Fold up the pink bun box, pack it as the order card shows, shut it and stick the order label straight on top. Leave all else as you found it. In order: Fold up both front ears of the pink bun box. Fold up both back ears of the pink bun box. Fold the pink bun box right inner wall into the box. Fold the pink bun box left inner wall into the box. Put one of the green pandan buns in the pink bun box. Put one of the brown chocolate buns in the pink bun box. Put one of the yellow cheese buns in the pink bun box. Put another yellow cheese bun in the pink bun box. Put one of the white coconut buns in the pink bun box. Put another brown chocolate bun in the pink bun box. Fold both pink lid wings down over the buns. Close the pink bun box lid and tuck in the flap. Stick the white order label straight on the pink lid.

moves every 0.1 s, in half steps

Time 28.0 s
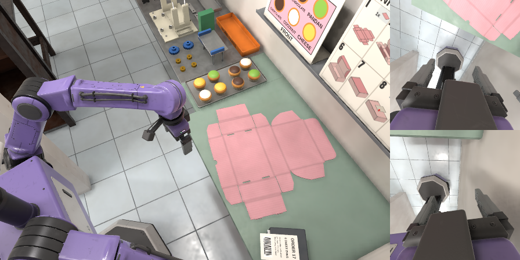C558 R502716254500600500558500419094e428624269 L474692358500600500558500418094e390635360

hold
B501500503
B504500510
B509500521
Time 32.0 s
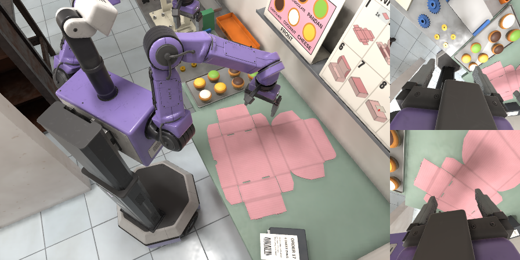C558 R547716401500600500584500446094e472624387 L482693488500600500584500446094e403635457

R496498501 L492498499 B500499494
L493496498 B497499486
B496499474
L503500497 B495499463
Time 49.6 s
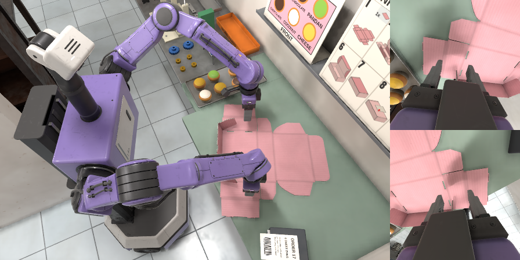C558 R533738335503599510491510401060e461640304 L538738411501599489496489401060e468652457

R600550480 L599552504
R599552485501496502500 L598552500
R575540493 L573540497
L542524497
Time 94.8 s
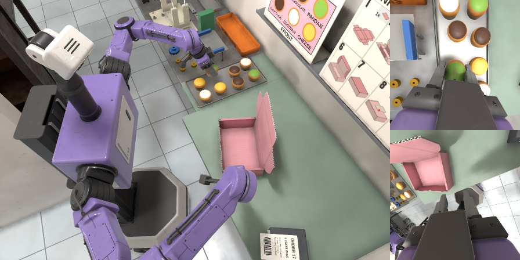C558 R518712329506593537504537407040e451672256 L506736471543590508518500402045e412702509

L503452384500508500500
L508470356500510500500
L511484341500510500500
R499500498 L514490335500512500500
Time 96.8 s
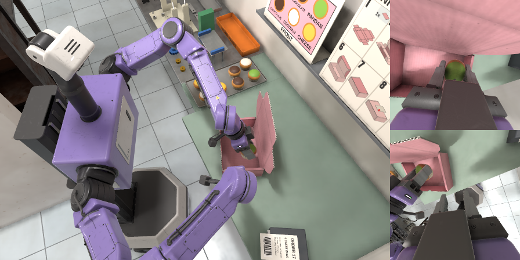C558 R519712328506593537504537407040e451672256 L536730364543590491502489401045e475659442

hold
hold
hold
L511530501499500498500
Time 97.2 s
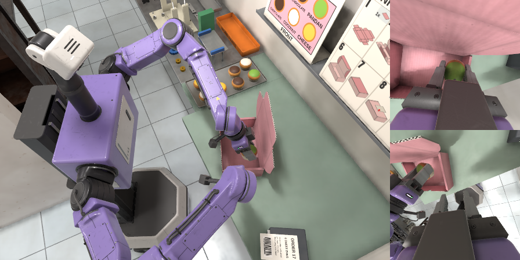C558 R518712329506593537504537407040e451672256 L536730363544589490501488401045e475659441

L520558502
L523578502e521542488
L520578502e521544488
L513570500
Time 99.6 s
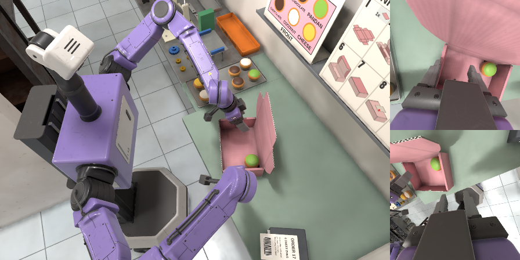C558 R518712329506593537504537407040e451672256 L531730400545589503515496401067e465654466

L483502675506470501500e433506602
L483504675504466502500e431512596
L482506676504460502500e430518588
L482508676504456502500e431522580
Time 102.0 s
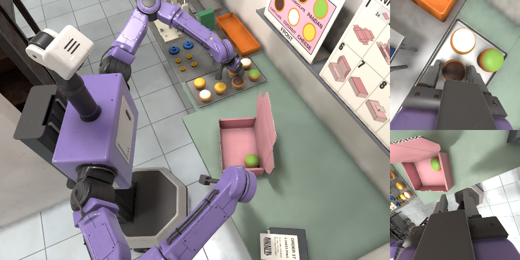C558 R518712329506593537504537407040e451672256 L532749480531589532572500430067e445668496

hold
hold
hold
L500500500500500500477
hold
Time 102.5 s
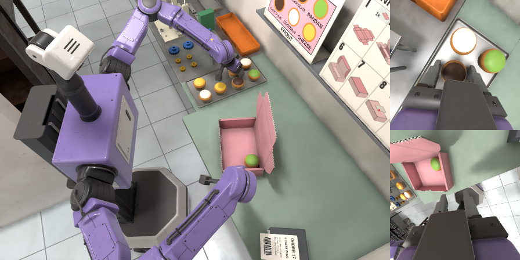C558 R518712329506593537504537407040e451672256 L532750480532589532571500430053e445669496

L500500500
hold
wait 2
L499496498
L497486497e494504505
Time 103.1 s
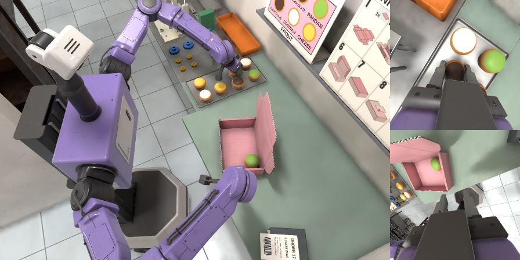C558 R518712329506593537504537407040e451672256 L532750480532589532571500430045e445669496

L495466494
L488436489
L485414481
L483404470500504500500
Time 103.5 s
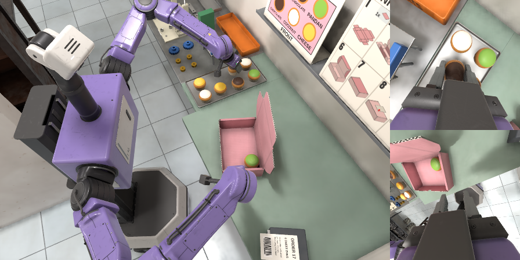C558 R518712329506593537504537407040e451672256 L530740478532589532571500430045e442667497

L485414445500512500500e485472494
L491434414500522500500e500470484
L497456383501534502500e520470473
L502474358501542502500e536466462
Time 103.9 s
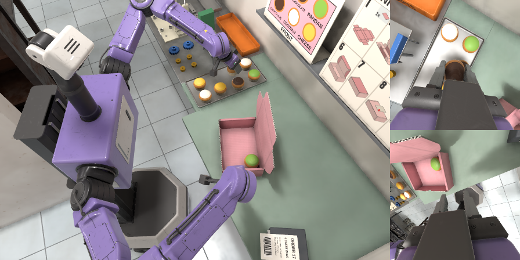C558 R518712329506593537504537407040e451672256 L529730465536589528562500422045e441662496

L504484344500546500500e546468455
L503490337498546501500e550468448
L503494340498546501500e554472443
L504496341498544501500e556476436
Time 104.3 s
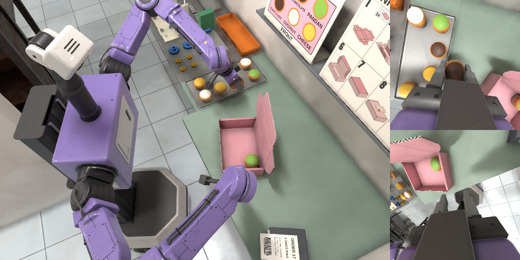C558 R518712329506593537504537407040e451672256 L530728440541589519541501409045e449657488

L506496344497542500500e558480432
L509500347497538500500e558484426
L512502348497534500500e559488420
L514504351499530498500e561494414
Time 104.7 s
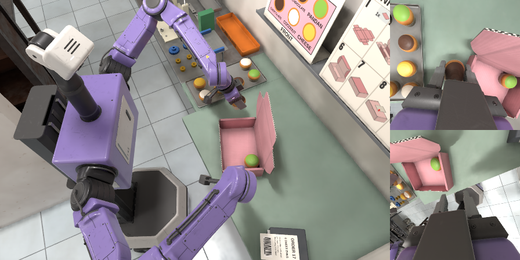C558 R518712329506593537504537407040e451672256 L531728416544589510522500402045e458654476

L517504354499528498500e560500409
L518506355499526498500e557504406
L519508357497524500500e552510403
L519508357498522501500e548514401
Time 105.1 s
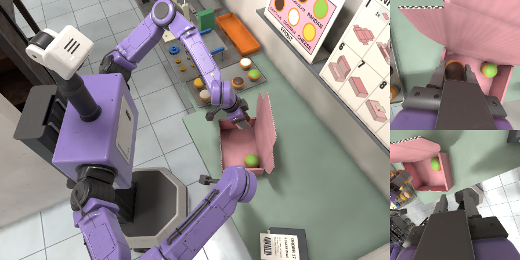C558 R518712329506593537504537407040e451672256 L534729393545589504508500400045e467654461

L516506381497518500500e538516417
L510504421499512498500
hold
hold
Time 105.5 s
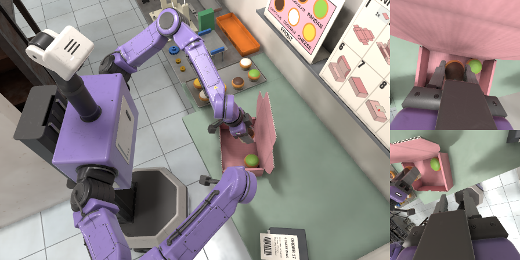C558 R518712328506593537504537407040e451672256 L536730381545589501501500400045e472655450

hold
hold
L509526498
L516554497
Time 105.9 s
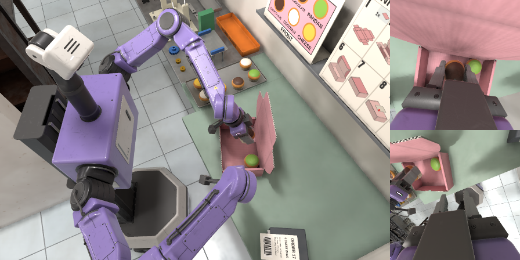C558 R518712329506593537504537407040e451672256 L536732381545589500501500400045e472656450

L522576498e524540485
L522578498
L516570500
L507560499
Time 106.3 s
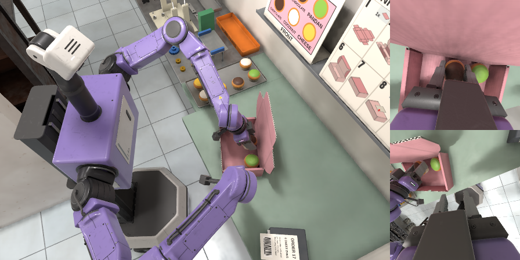C558 R518712329506593537504537407040e451672256 L539744380545589501501500400045e476662447

L502546493
L500536487
L499524480
L498518476500500500515
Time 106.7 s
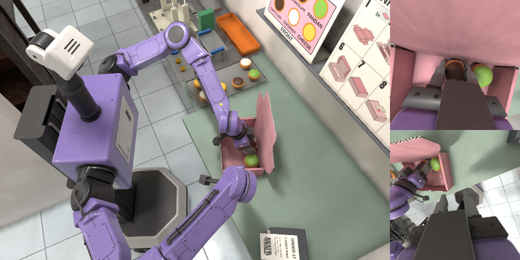C558 R518712329506593537504537407040e451672256 L539749378545589501501500400045e478664445

L499508480
hold
hold
hold
L500500500
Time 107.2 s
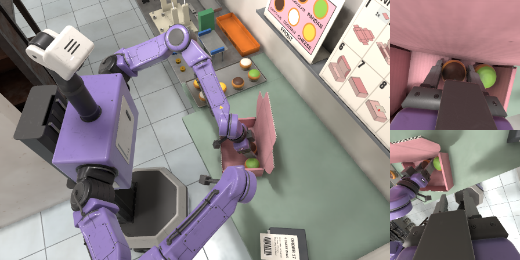C558 R518712329506593537504537407040e451672256 L539750376545589501501500400060e478665442

hold
hold
L497476500e496494511
L490448500e490480516
L477414503e479460525
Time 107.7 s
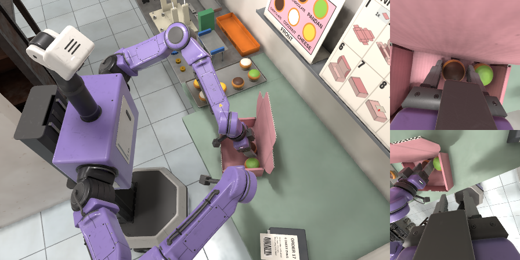C558 R518712329506593537504537407040e451672256 L539746376545589501501500400060e478664443

L462398511
L450406536
L444428570501500502503
L441456608500498503500e445464610
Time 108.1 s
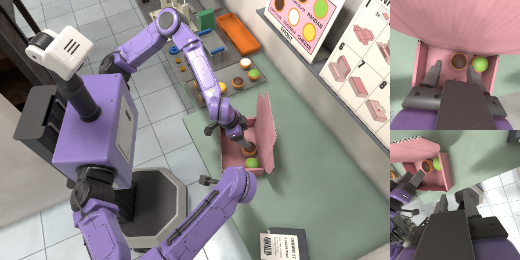C558 R518712328506593537504537407040e451672256 L531732383545589501501500400063e472655451

L440478638e438482632
L439492656500496503500e426500646
L437498663501496502504e413514649
L436502664501496502500e401530647
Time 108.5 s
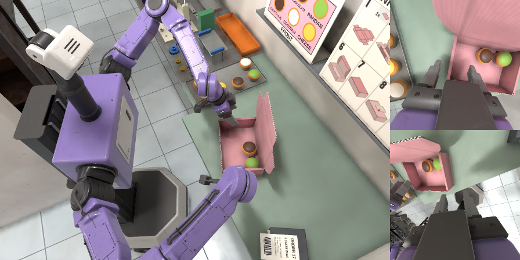C558 R518712329506593537504537407040e451672256 L522730406545589501503499400067e461653472

L437504666501496502500e388546644
L440504666500494503500e380566635
L443506664e371588627
L449508661501494502500e369610611
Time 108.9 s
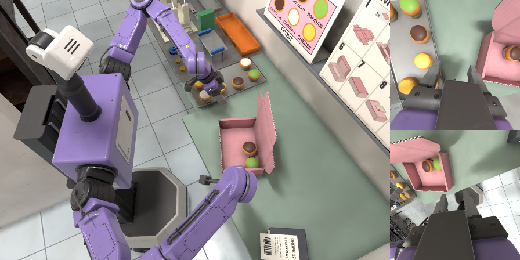C558 R518712329506593537504537407040e451672256 L513730433545589501505499400067e442662495

L457514652503494503500e376630592
L479524626503494503500
L502532597503494503500
L513528559
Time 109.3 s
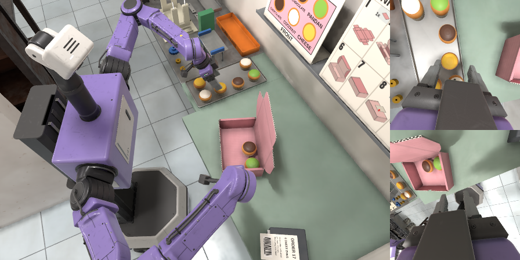C558 R518712329506593537504537407040e451672256 L510733452544590503508499400067e426681507

hold
L505508512
hold
hold
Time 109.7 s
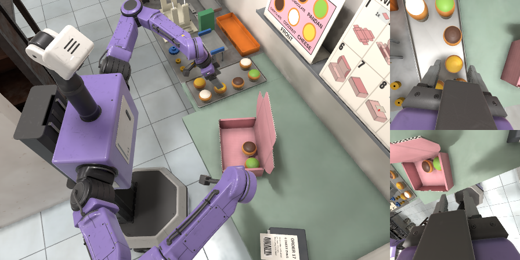C558 R518712329506593537504537407040e451672256 L511735454544590504509500400067e425683508

hold
L507528499
L514554499
L517568499
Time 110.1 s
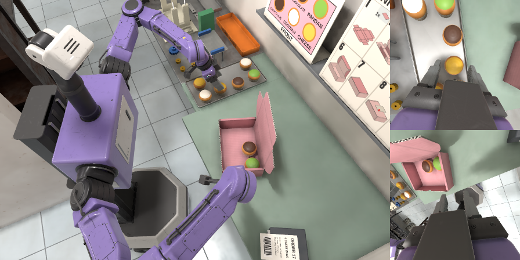C558 R518712329506593537504537407040e451672256 L512739454543590504509500400067e426682508

L517566502
L514558501
L510552502
L506536501
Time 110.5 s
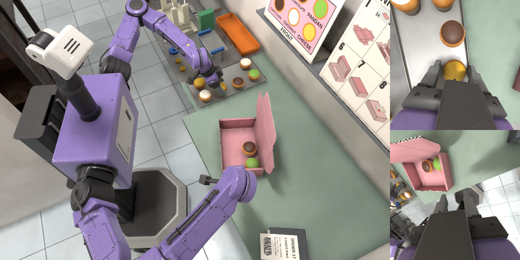C558 R518712329506593537504537407040e451672256 L515749455543590504509500400067e429681506

L503520500499500498477
hold
hold
hold
hold
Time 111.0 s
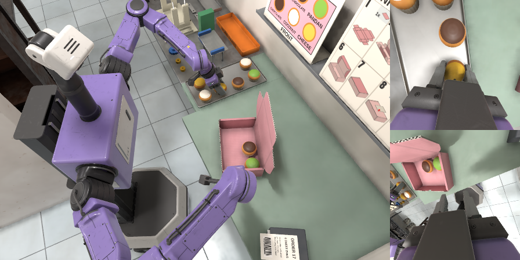C558 R518712329506593537504537407040e451672256 L515750455544590504509500400045e430681506

hold
L500498500
L497490500
L494476499
L489444499
L486414496
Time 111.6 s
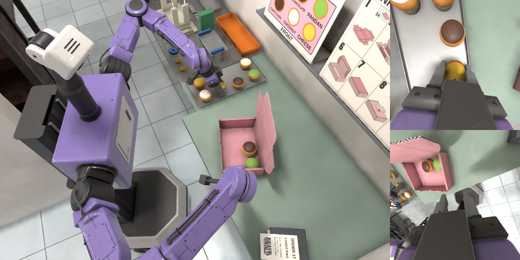C558 R518712329506593537504537407040e451672256 L514747455544590504509500400045e428682507

L486400480
L490404456501502502500
L501428419501504502500
L512450386503506500500e579396442
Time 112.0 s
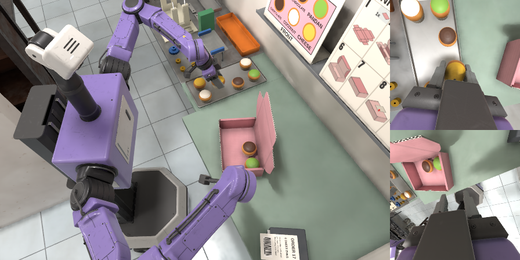C558 R518712329506593537504537407040e451672256 L513732449544590503508500400045e429676505

L525474360503506500500e605390416
L535486347503506500500e617398396
L545494347504508502500e618412379
L553498350506508501500e614430367
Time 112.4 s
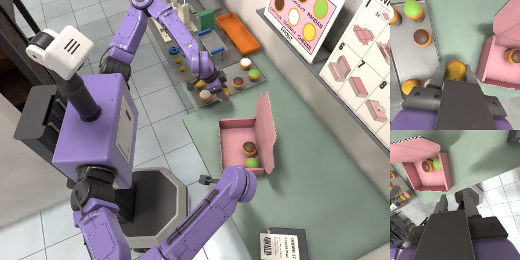C558 R518712329506593537504537407040e451672256 L517729427544590505505503400045e446659491

L561502357508506501500e607452360
L569504360510506500500e599470356
L578506365510504500500e592490354
L579506375512504498500e579504360
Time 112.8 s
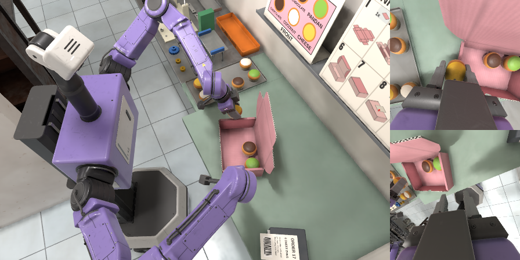C558 R518712329506593537504537407040e451672256 L528729406543590509503509400045e463652468

L560506409
hold
hold
hold
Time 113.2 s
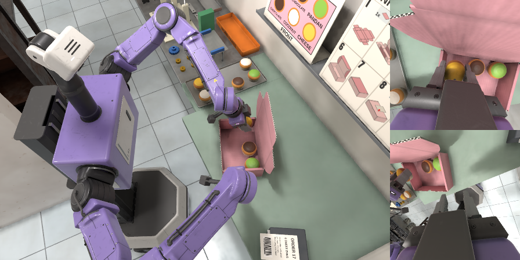C558 R518712328506593537504537407040e451672256 L535730394543589512502512401045e469653455

hold
hold
L511530501
L521556503
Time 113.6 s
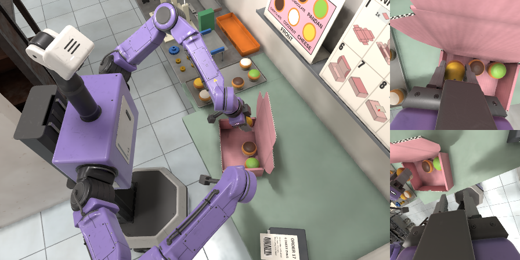C558 R518712329506593537504537407040e451672256 L536730394544589511501512401045e470654455

L524574504
L521572503e525538490
L513564503
L504554499
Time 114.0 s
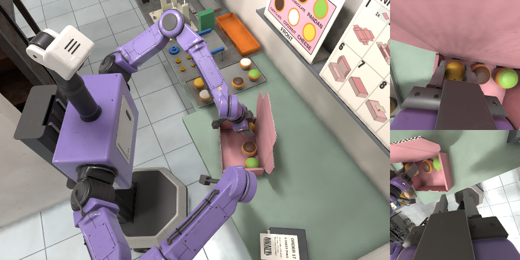C558 R518712329506593537504537407040e451672256 L539742395544589511502512401045e473659453

L500540497
L499528496500502500515
hold
L500508500
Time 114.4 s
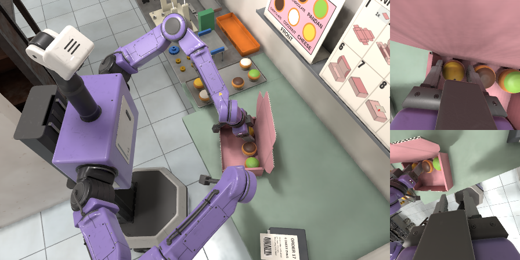C558 R518712329506593537504537407040e451672256 L539747394544589511501512401060e475661452

hold
hold
hold
L496486498
